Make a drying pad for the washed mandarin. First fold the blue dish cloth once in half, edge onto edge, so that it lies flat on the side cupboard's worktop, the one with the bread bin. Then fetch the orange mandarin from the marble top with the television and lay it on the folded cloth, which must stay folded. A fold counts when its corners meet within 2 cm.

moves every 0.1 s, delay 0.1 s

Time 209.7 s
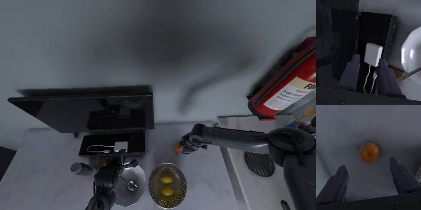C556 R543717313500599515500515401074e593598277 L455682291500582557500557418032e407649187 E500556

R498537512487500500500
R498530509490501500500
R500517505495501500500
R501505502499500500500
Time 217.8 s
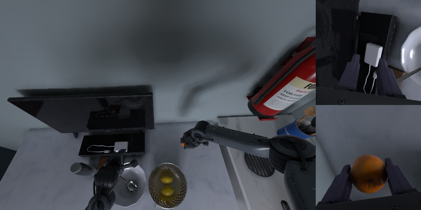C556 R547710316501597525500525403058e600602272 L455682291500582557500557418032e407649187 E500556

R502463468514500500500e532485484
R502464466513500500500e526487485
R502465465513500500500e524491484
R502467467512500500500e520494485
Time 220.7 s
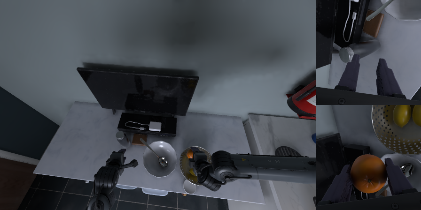C556 R549682292500582557500557418058e622592259 L455682291500582557500557418032e407649187 E500556

B455546529
B454547530
B453549532
B451551533
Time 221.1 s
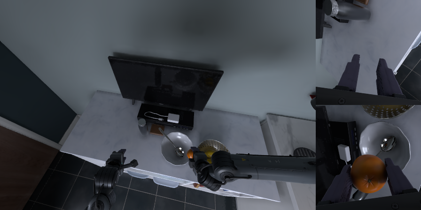C556 R549682292500582557500557418058e622592259 L455682291500582557500557418032e407649187 E500556

B450552533
B450552534
B449552534
B449552534
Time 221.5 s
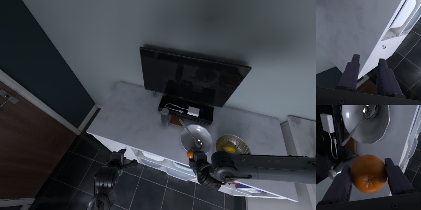C556 R549682292500582557499557418058e622592259 L455682291500582557500557418032e407649187 E500556

B449552534
B449553534
B449553534
B450552533
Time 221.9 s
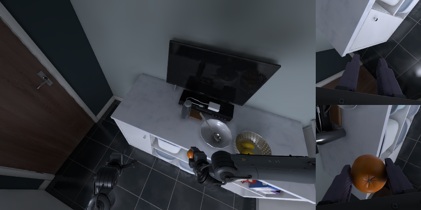C556 R549682292500582557499557418058e618592258 L455682291500582557500557418032e404649183 E500556

B451551533
B451550532
B452549532
B454547531
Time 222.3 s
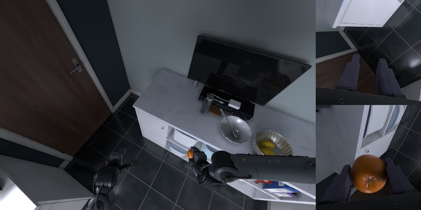C556 R549682292500582557499557418058e622592259 L455682291500582557500557418032e407649187 E500556

B456546530
B458544528
B459543527
B461541526
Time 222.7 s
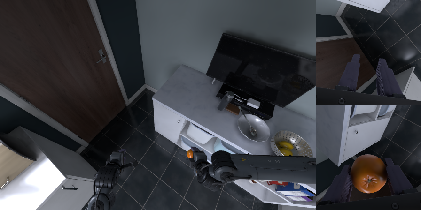C556 R549682292500582557499557418058e622592259 L455682291500582557500557418032e407649187 E500556

B463538525
B466536523
B468534522
B471531520
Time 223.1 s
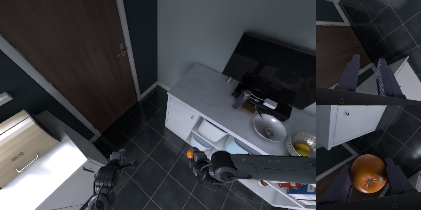C556 R549682292500582557499557418058e620592259 L455682291500582557500557418032e405649184 E500556

B473528518
B476525516
B479522514
B483519512
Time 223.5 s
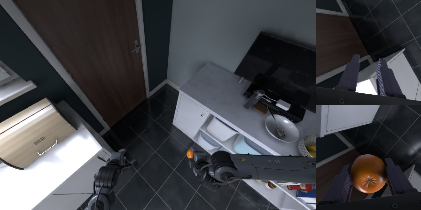C556 R549682292500582557499557418058e622592259 L455682291500582557500557418032e407649187 E500556

B486516510
B488513508
B491510506
B494506504
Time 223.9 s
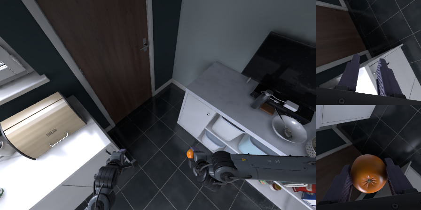C556 R549682292500582557499557418058e622592259 L455682291500582557500557418032e407649187 E500556

hold
B500502501
B501505503
B501510505
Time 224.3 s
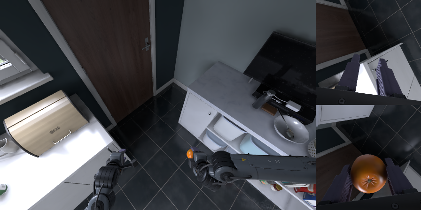C556 R549682292500582557500557418058e622592259 L455682291500582557500557418032e407649187 E500556

B501516507
B502520509
B502524512
B503529514
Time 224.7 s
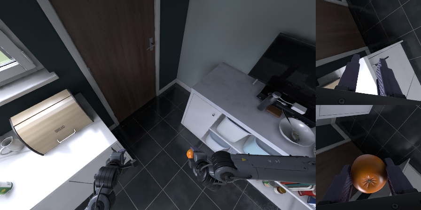C556 R549682292500582557499557418058e622592259 L455682291500582557500557418032e407649187 E500556

B503533515
B503537517
B504540519
B504544521
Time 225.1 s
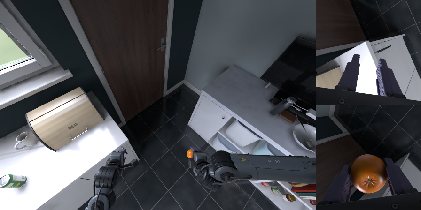C556 R549682292500582557500557418058e622592259 L455682291500582557500557418032e407649187 E500556

B504548523
B504552525
B505555526
B505557527
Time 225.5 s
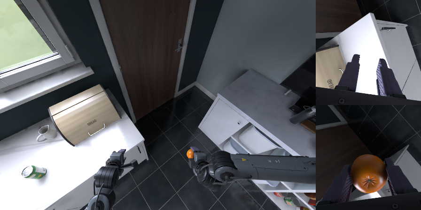C556 R549682292500582557500557418058e622592259 L455682291500582557500557418032e407649187 E500556

B505560529
B505563530
B506565531
B506567532
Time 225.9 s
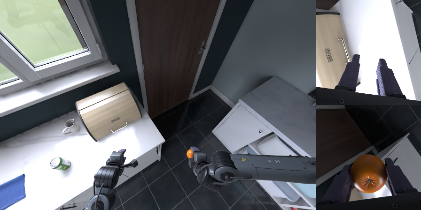C556 R549682292500582557499557418058e618592261 L455682291500582557500557418032e403649186 E500556

B505568533
B505570533
B506571534
B506573534
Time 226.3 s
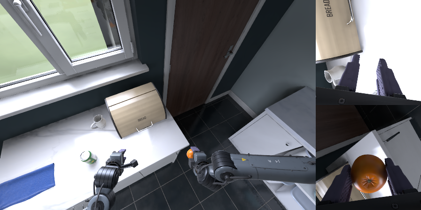C556 R549682292500582557500557418058e622592259 L455682291500582557500557418032e407649187 E500556

B506573535
B505573535
B505573535
B506573534
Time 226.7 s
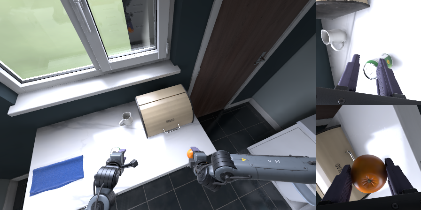C556 R549682292500582557499557418058e622592259 L455682291500582557500557418032e407649187 E500556

B506572534
B506571534
B505570533
B505568533
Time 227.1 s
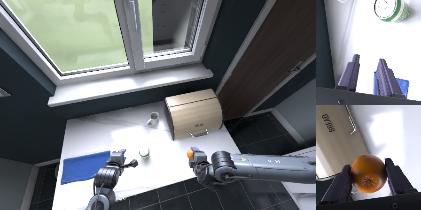C556 R549682292500582557499557418058e622592259 L455682291500582557500557418032e407649187 E500556

B505566532
B506564531
B505563529
B505560528
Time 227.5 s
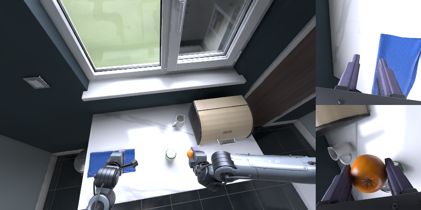C556 R549682292500582557499557418058e622592259 L455682291500582557500557418032e407649187 E500556

B505557527
R501499500 B505554526
B504551524
B504547523
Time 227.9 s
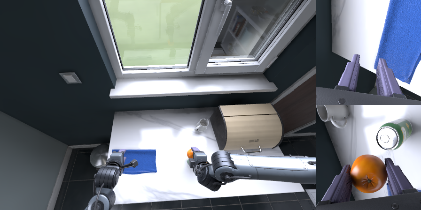C556 R549682292500582557499557418058e622592259 L455682291500582557500557418032e407649187 E500556

B504543521
B504540519
B503536517
B503532515
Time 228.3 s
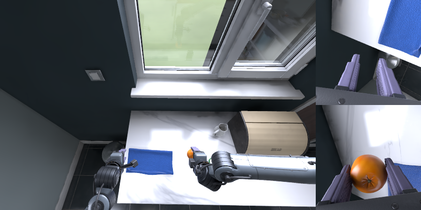C556 R549682292500582557499557418058e620592260 L455682291500582557500557418032e405649186 E500556

B503528513
B503523511
B502518509
B501514507
